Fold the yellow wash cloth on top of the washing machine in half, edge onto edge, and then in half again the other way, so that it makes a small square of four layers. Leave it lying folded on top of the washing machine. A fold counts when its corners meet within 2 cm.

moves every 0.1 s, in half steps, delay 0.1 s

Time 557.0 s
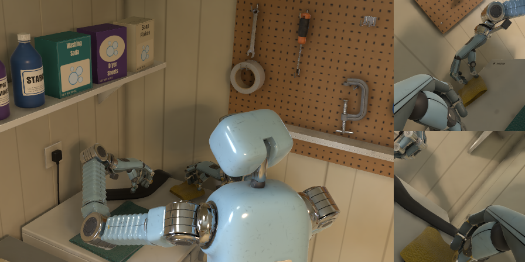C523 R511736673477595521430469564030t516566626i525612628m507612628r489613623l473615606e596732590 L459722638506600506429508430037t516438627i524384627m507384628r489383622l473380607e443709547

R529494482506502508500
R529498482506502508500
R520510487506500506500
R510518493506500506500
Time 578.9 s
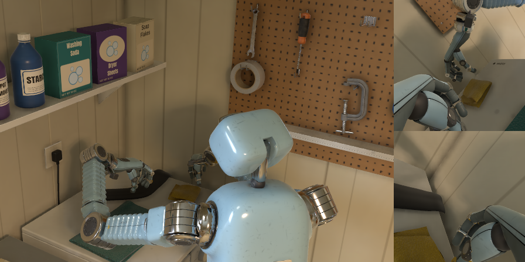C523 R512731676502600496468504595051t516556628i525622627m506623627r489623622l472626606e585711606 L459722638506600506429508430038t520437627i525381628m507383628r489383622l473380607e443709547

Lt536443448i503434468m498413467r494428481l488461488
Lt505449446i502457468m498432458r493435471l485453473
Lt486467464i501483482m498468470r495462473l490470478
Lt487486486i501491488m499494492r498489488l496490489
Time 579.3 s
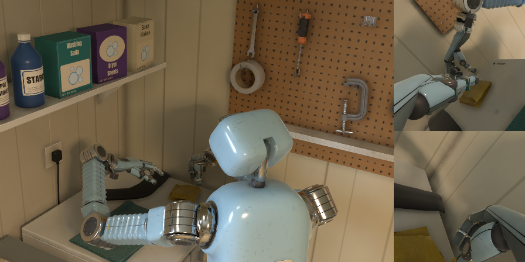C523 R512731676502600496468504595051t516556628i525622627m506623627r489623622l472626606e585711606 L459722638506600506429509430060t575376577i528306601m505292605r483312609l461340595e443709547

Lt492497500i501499499m500508511r499498497l499498496
Lt495505511i502508510m500562541r501529525l500508509
Lt489511518i503523527m501628522r506599532l508554530
Lt480515519i502529529m501635466r509634486l519603509
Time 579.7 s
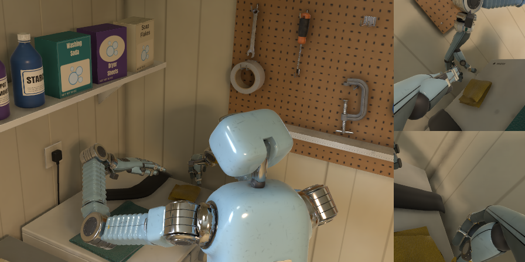C523 R512731676502600496468504595051t516556628i525622627m506623627r489623622l472626606e585711606 L459722638506600506429509430045t559363566i530302596m505302616r481306604l457330584e443709547

Lt480513512m500585438r507602442l520599466
Lt485509506i500514510r503542435l517555445
Ll506512463
Lt497502500m501501491l501501489
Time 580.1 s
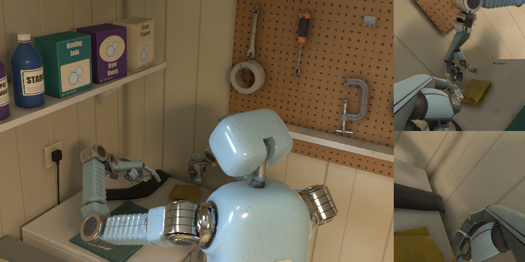C523 R512731676502600496468504595051t516556628i525622627m506623627r489623622l472626606e585711606 L459722638506600506429508430000t538378584i532331625m505437578r490441573l478442570e443709547

Lt499501500l500500497
Rt499497501i499505501m500494499r500499500 Lt499501501m500500495l501500498
Rt500487502i497515502m499475491r499482497l501492501 Lt500500501
Rt500477501i494526501m499459477r499462484l503470498
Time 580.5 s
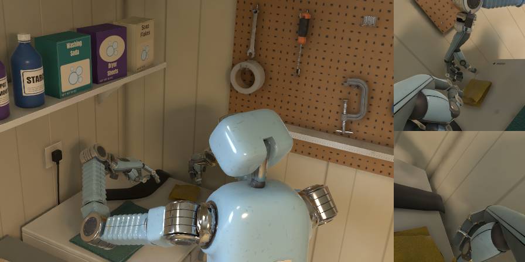C523 R512731676502600496468504595051t516555628i525623628m506621627r489623622l472626606e585711606 L459722638506600506429508430000t535381585i532333627m506438570r490442563l478443557e443709547

Rt500472498i493526499m500458464r501449467l506444479
Rt500481498m501473467r503460456l506447461
Rt500486497i497507498m501489483r502479468
Rm501496491r501494484
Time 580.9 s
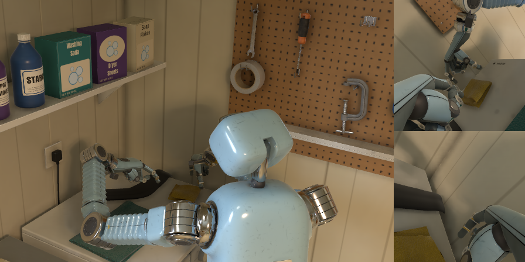C523 R512731676502600496468504595069t516528628i517653628m506573591r489569589l477571586e585711606 L459722638506600506429508430000t535381586i532333627m506438569r491441562l479442557e443709547

Rm501498495r500499495
Rl501500497
Rt500501500r500500498l501500497
hold
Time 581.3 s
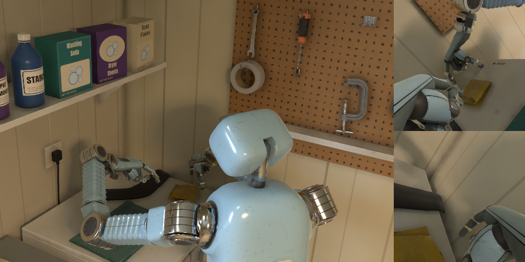C523 R512731676502600496468504595074t516521626i516655627m507569582r490563572l479562567e585711606 L459722638506600506429508430000t535381586i532333627m506438569r491441562l479443557e443709547

Rl501500497
hold
Rt500505500i500494500l501499498 L501500502
R497500499500504500500t500509502i500488500 L507504510500502500500
R493502499497508499500t500510501i500488500 L514510522
R487504500495512498500t500509500i500488500 L521514539502502499500
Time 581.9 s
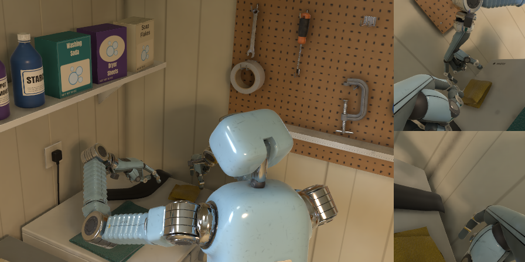C523 R511731676502600496470504595062t516529628i516646627m507569582r491563571l479561563e584711606 L460723640506600506429508430000t535381586i532333627m506438569r491441562l479443557e444708548

R484504499495516498500t500513500i500488500 L529518550502504499500
R483506498495518498500t500509500i500488500 L531522554
R484506499493518499500t500507499i500488500 L530522552500502500500
R484504499493518499500t500505498i500495500 L530524552502504499500
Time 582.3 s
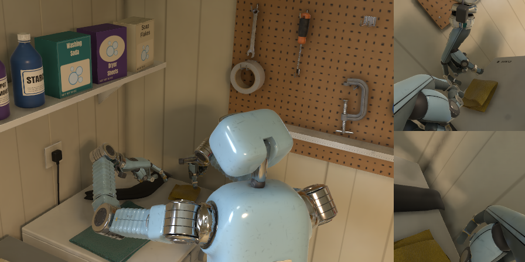C523 R508733675502600491482509598043t516540628i516631627m507569582r491563571l479561563e577709606 L466727651507600506427509432000t535381586i532333627m506438569r491441562l479443557e449707556

R483504498496516500500t500506500i500495500 L528528549
R486504499496514500500t500511500i500498500 L521534536502502499500
R487502498496514500500t500501500i500496500m500499499r500500499l501500499 L512536523502502499500
R490502498497510499500t500503500i500499500m500499500r500500501 L506532511
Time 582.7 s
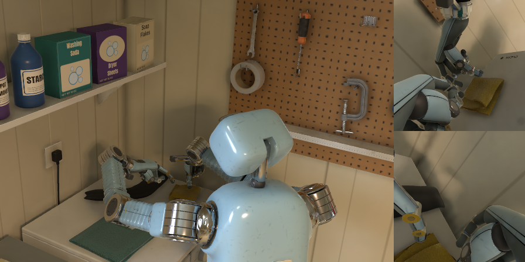C523 R504734675500599486495514599032t517549628i516625627m507570582r491563571l479561563e569706605 L471734661508599506425510434000t535381586i532333627m506438569r491441562l479443557e457703566

R493502499497506499500 L501524502
Rt499504500i500498500m500499498r500500499l501500498 L499512498
Rt499504500i500501500m500499500r499500500l501500500 L500502500500502500500
Rt499502500i500501500
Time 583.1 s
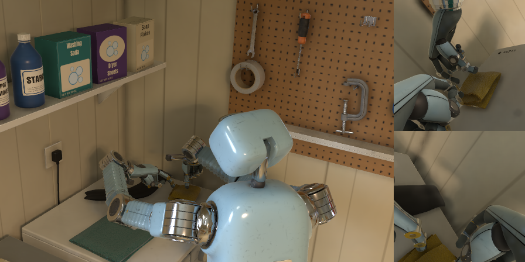C523 R503734675500599484499516599030t517549628i516623627m507569581r491563571l480561562e566704605 L471739661508599507425511434000t535381586i532333627m506438569r491441562l479443557e459704567

Rt500502500i500499500m500499498r500500499l500500499 L502498499
Rt500503500i500501500m500500499r500501500l500500501
Rt500502500i500498500m500499498r500500499l501500499
R500504500497502499500t500503500i500501500m500499500r500500501l501500501 L499504498
R500512500495504498500m500499500 L499512498501498502500
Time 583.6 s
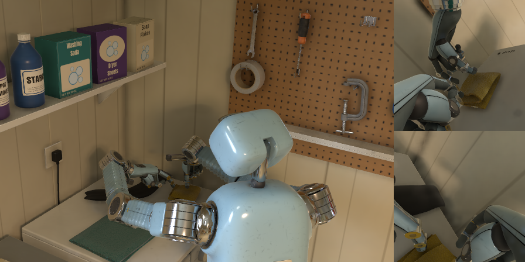C523 R503734675500599484499516599028t517552628i516623627m507570581r491563571l479561562e566704605 L472739661508599506425511435000t535381586i532333627m506438569r491441562l479443557e459703567

R497516499493504499500 L500516500
R500518500494504501500 L500514500
R501514502496504500500 L500512500
R500510500496502500500 L500508500
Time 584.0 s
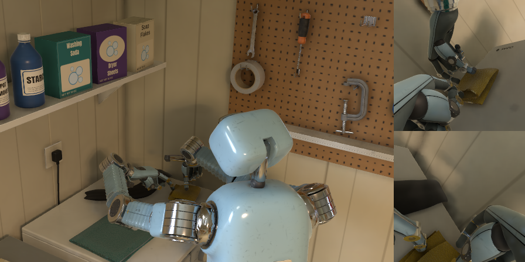C523 R503738675500598480502520598027t517553628i516624627m507569582r491563572l479561563e563703604 L471742661508599507425510434000t535381586i532333627m506438569r491441562l479443557e459705567

R499504498 L500504500
R500502500
Li500500501
hold
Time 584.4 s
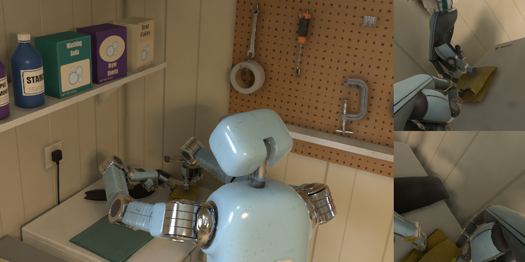C523 R503739675500597478503522597027t517553628i516624627m507569582r491563572l479561563e563702604 L471743661508599507425510434000t535381586i532333627m506438569r491441562l479443557e459705567

hold
hold
R502498499500502500500t499505499i500494500
Rt499511499i500488500
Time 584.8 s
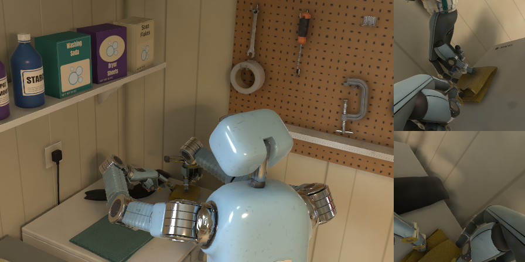C523 R503739675500597478503522597027t517553628i516624627m507569582r491563572l479561563e563702604 L471743661508599507425510434000t535381586i532333627m506438569r491441562l479443557e459705567

Rt499512499i500488500 Li499501500
Rt499512500i500489500
Rt499509500i500495500
Rt499504501i500496500
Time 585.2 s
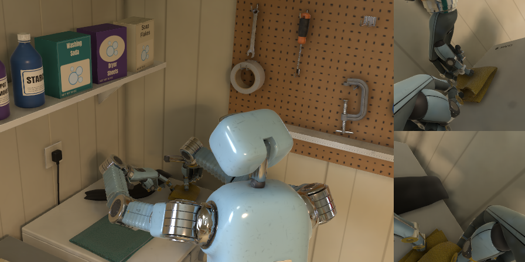C523 R503739675499597478503522597007t517566628i516610627m507570582r491563572l479561563e562702604 L471743661508599507425510434000t535381586i531333627m506438569r491441562l479443557e459705567

Rt499503500
Rt499503500r500500499
Rt499505499i501496499m501499497r500500497l501500498
Rt499506499i501493499m501499496r500499496l501500496
Rt499505499r500499496 Li501500500
Rt498503498r500500496l501500496
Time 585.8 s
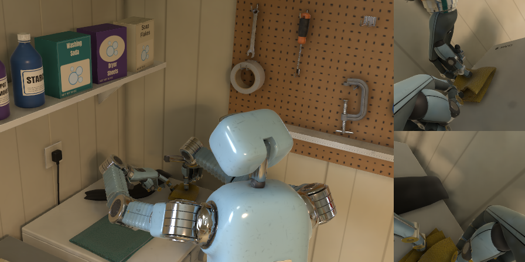C523 R503739675499597478503522597000t518573628i517605627m507568582r491562569l480561561e562702604 L471743661508599507425510434000t535381586i531333627m506438569r491441562l479443557e459705567

Rt498502498i500494500m500499496r499500496l501500497
Rt498503499i500495500r499500496l501500497
Rt498502500i500497500m501499496r499500497l500500497
Rt498502500i500499500m501499496r499502498l500500499
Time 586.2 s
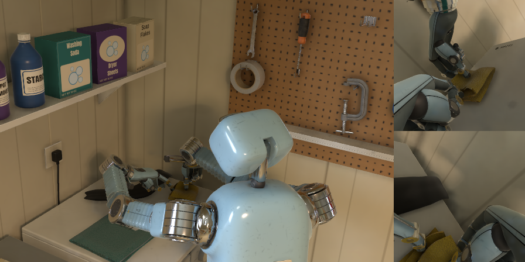C523 R503739675499597478503522597000t519576626i517601627m506566580r491562565l479561556e562702604 L471743661508599507425510434000t535381586i532333627m506438569r491441562l479443557e459705567

Rt498501499m501499496r500502500l501500501
Ri500499500m501500497r500501502l501500502
Rr500501503l501500503
Ri500499500m501501498r500500503l501500503
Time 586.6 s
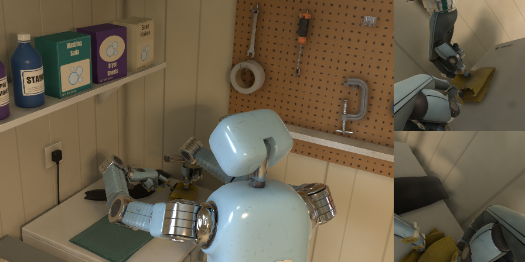C523 R503739675499597478503522597000t519577626i517602627m507567580r491563565l479561557e562702604 L471743661508599507425510434000t535381586i532333627m506438569r491441562l479443557e459705567

Rr500500503
Rt497502500i500498500l501499502
R502496499t498504499i501495499m500500497r499500499l501500499
R502494499t498505498i501493498m501499496r499500496l501500497
R500492500t498505498
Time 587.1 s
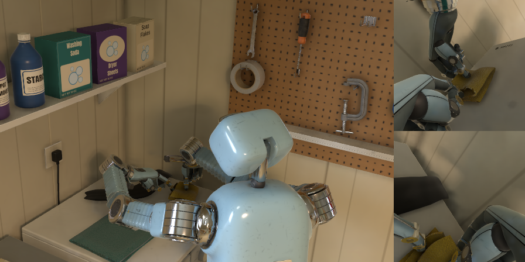C523 R503739675499597478503522597000t519577626i517602627m507568580r491563568l479561560e562702604 L471743661508599507425510434000t535381586i532333627m506438569r491441562l479443557e459705567

R500492500m501499496r500500496l501500497
Rr500500496l500500497
Rl500500497
Rm501499496r500500497l500500497 Li499500500
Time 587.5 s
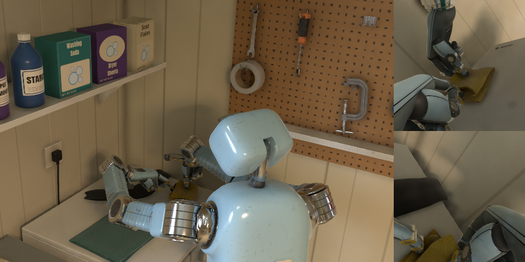C523 R503738675499597478503522597000t519578626i518600627m507567580r491562563l479561555e562701604 L471743661508599507425510434000t535381586i532333627m506438569r491441562l479443557e459705567

Rr499501497l501501497
hold
Rr499502498l500501498
Li500500501
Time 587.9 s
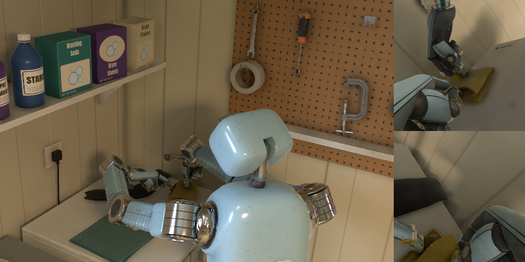C523 R503738675499597478503522597000t519578626i518600627m507567580r490563559l478562551e562701604 L471743661508599507425510434000t535381586i531333627m506438569r491441562l479443557e459705567

Rr500502499
Li501501501
hold
R500498500 Li501501500
R496494502
R492492502
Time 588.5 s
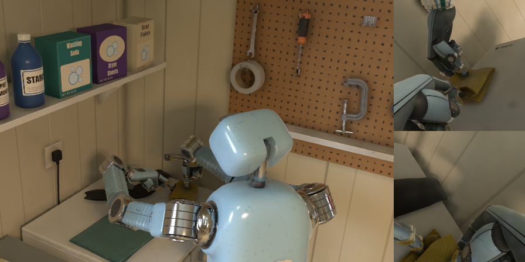C523 R503737675499597478503522597000t519578626i518600627m507567580r490565558l478563551e562701604 L471743662508599507425510434000t535381586i532333628m506438569r491441562l479443557e459705567

R488496504
R488500504
R488504504
R490506503
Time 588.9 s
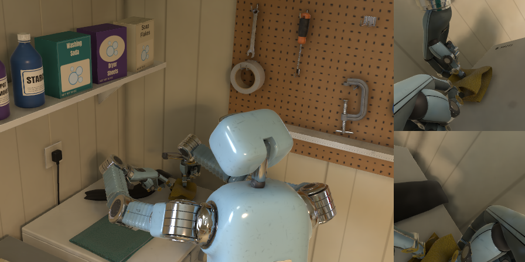C523 R501737676499597478503523597000t519578626i518600627m507567580r490565558l478563551e560699604 L471743662508599507425510434000t535381586i532333627m506438569r491441562l479443557e459705567

R494506501 Li500500499
R496504502
hold
Li499500500
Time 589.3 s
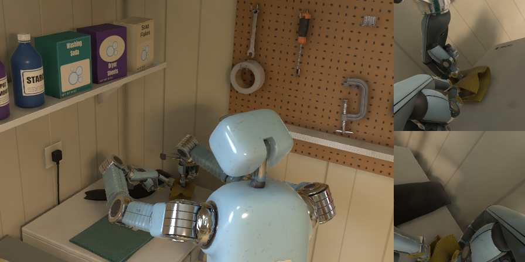C523 R499738676499597478503522597000t519578626i518600627m507568580r490565558l478563551e558697604 L471743661508599507425510434000t535381586i532333627m506438569r491441562l479443557e459705567

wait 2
R500504500 Li500500501
R498506501
R498508501 L500500500
R498508501
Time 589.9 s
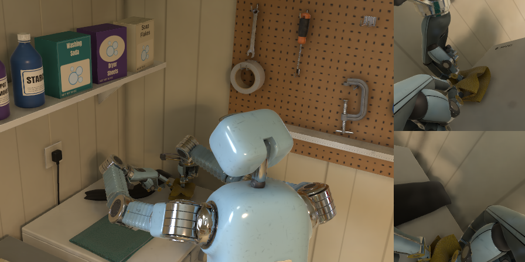C523 R499738677499597478503522597000t519578626i518600627m507568580r490565558l478563551e558697604 L471743661508599507425510434000t535381586i531333627m506438569r491441562l479443557e459705567

R498508501
R498508501
Li501501500
hold
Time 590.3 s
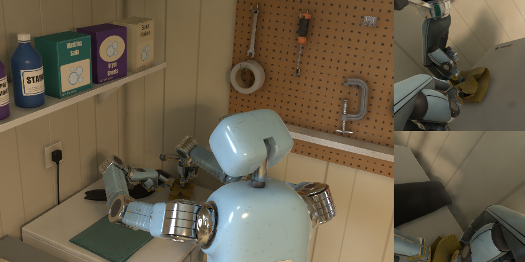C523 R499739677499597478503522597000t519579626i517600627m507568580r490565558l478563551e557697603 L471743661508599507425510434000t535381586i531333627m506438569r491441562l479443557e459705567

hold
hold
R501504502t497502499i500496499m501499497r499500501l501500501
R501504506t497496501i499503500m501500499r500498504l502498504
R502502508t497489502i499511501m500501501r500500507l501499506 Li500499500
